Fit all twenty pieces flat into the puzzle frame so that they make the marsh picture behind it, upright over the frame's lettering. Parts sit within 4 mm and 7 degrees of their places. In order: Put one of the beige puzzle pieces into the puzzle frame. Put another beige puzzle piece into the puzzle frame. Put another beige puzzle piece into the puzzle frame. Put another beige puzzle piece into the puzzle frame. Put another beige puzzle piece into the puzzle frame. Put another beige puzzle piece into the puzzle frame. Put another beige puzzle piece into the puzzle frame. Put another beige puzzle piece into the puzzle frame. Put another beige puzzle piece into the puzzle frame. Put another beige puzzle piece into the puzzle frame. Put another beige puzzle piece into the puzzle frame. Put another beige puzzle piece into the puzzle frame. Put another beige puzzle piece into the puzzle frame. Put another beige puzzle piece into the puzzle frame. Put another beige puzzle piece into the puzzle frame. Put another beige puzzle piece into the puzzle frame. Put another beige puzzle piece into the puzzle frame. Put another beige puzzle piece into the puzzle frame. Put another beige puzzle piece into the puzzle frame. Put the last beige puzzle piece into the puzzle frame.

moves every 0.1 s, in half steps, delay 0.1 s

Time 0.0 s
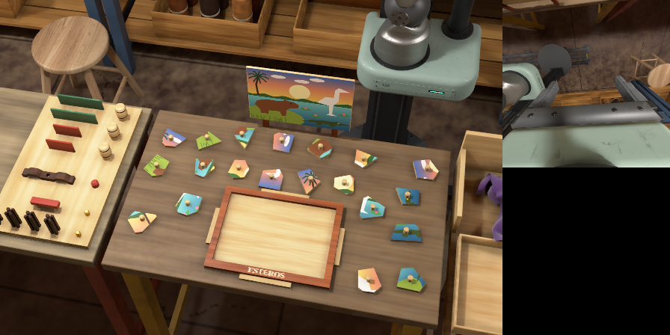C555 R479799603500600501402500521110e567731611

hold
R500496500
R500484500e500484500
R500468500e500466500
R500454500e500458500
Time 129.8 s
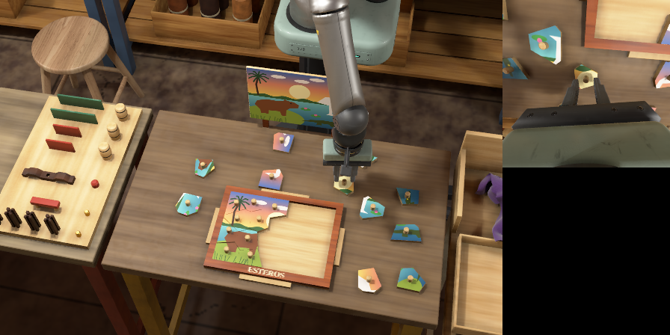C555 R538866500500600501400500505028e520734552

R500500500
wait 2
R500504500
R500510500
R500516500
R500518500
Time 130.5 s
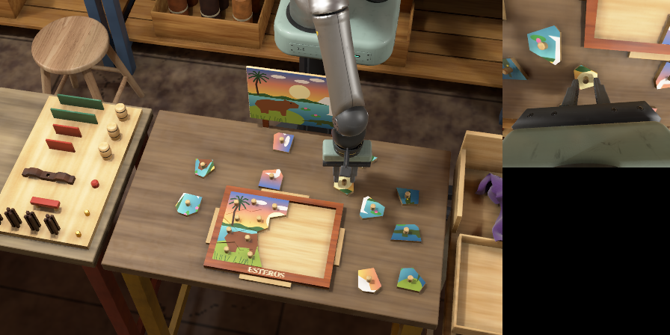C555 R538867500500600501400500505028e520735551

R498518499
R498518499
R500512500
R501504498
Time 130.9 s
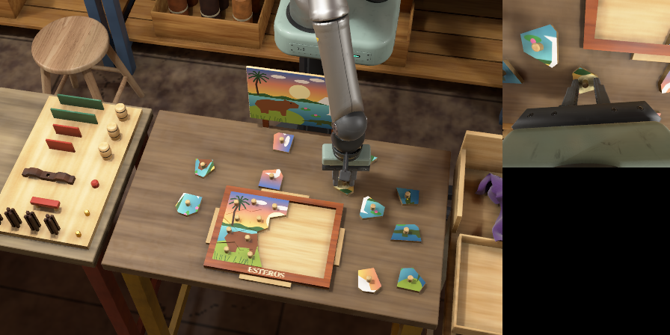C555 R538871500500600501400500505028e521737549

hold
hold
hold
R500504500500500500496
hold
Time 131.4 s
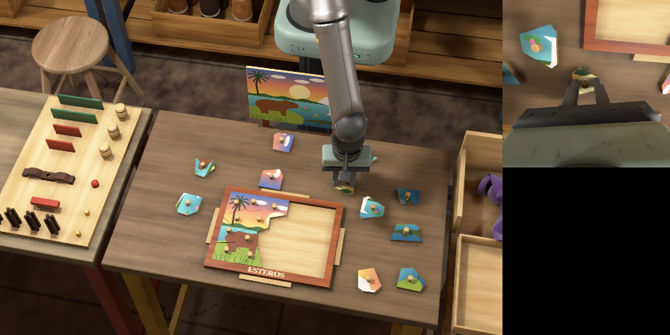C555 R538871500500600501400500504026e521738549

R500504500500500500496
hold
R500504500500500500496
hold
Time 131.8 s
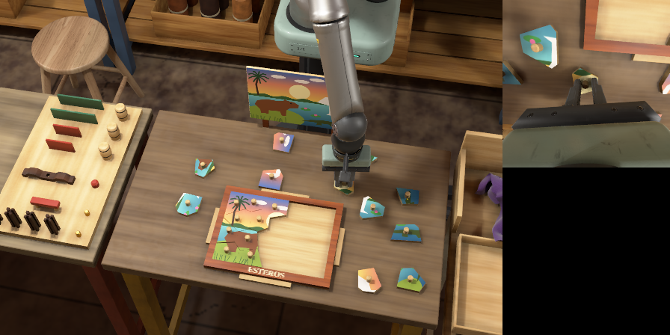C555 R538871500500600501400500504016e521738549

R500504500500500500496
hold
R500504500500500500497
hold
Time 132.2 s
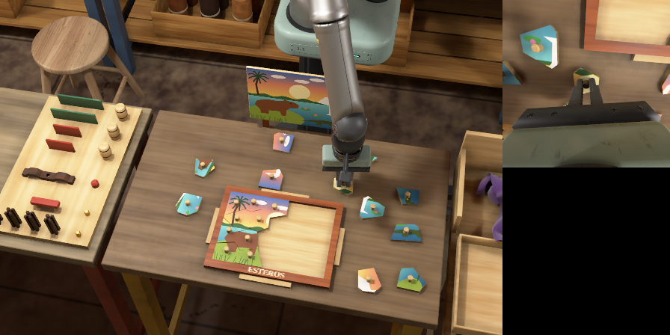C555 R538871500500600501400500504012e521738549

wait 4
R500500500
R500496500
R500482500
R498468499
R495460496
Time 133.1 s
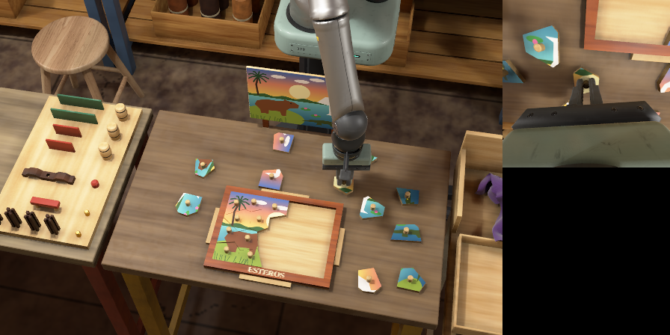C555 R538868500500600501400500504011e521737550

R489458491
R472466480
R455480468
R437492454
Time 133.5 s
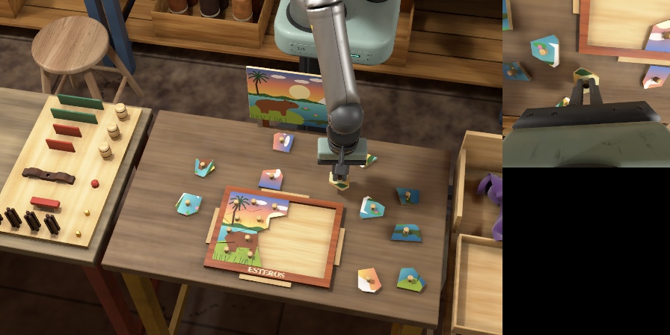C555 R535861497500600501400500504011e518733554

R425498445
R421500441500502500500
R421498441
R421498445
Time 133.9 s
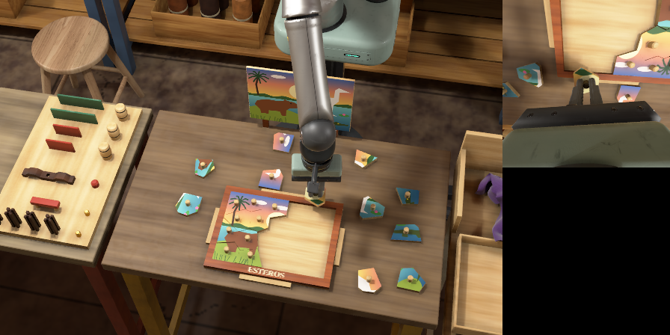C555 R517859484500600501400500505011e510738550

R422500448
R431504454500502500500
R445510460
R465518475
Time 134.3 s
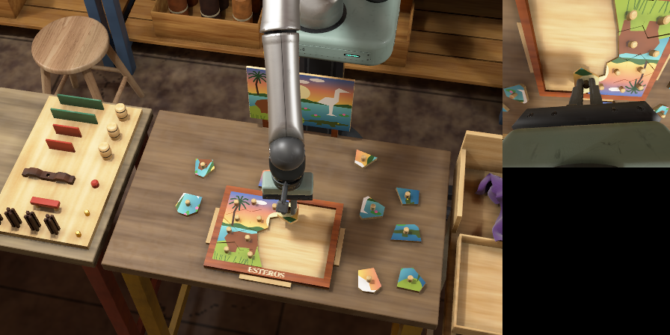C555 R502860473501600501400500506011e502746546

R481526488
R493524495
R499520497
R503510499
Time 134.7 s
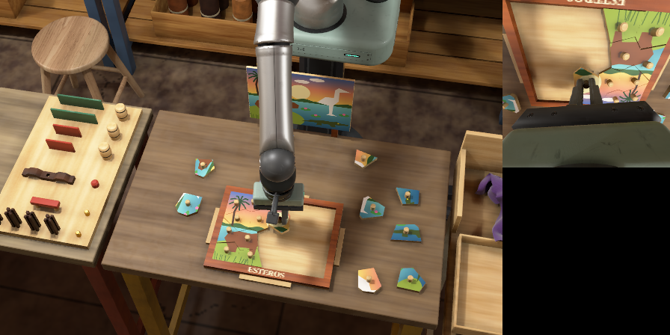C555 R498865470500600501400500506011e499752543

R502506501
hold
hold
hold
